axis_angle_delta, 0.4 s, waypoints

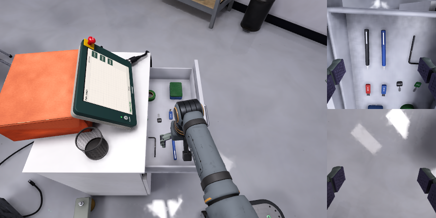R 531 -216 322, 0 0 -100, 0 100 0, 106. L 439 364 151, 0 0 -100, 6 100 0, 106. Camera 208 475 789, 52 -10 -85, -13 -99 3

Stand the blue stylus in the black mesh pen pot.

right position: 0.0 0.0 -3.2; gripper: 10.6
left position: -0.1 0.0 -3.3; rotation: 0.07 -0.66 0.75 0.8
